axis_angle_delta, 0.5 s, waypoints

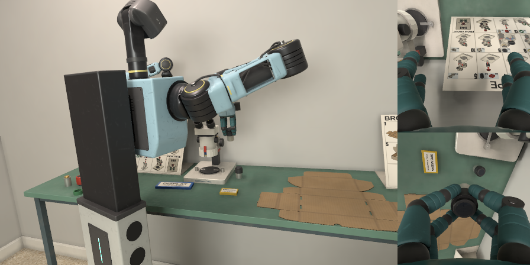R 406 -103 1025, 24 8 -97, 85 47 24, 8, tips 20 -11 129, 19 14 130, -19 14 130, -19 -12 130. L 439 265 1099, 0 0 -100, -33 94 0, 112, tips 18 66 131, 19 -66 131, -19 -66 132, -19 66 131. Base. Camera -534 -733 1262, 75 63 -20, 63 -77 -7

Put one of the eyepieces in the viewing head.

right position: -1.7 12.7 8.8; rotation: 0.23 -0.94 0.25 17.6; gripper: 0.0; thumb: -0.1 1.2 -0.6; index: 0.0 -2.1 -1.0; middle: 0.0 -2.1 -1.0; ring: 0.0 2.2 -1.1
left position: 0.0 0.0 0.0; thumb: 0.0 0.0 0.0; index: 0.0 0.0 0.0; middle: 0.0 0.0 0.0; ring: 0.0 0.1 0.0
base: 0.0 0.0 0.0
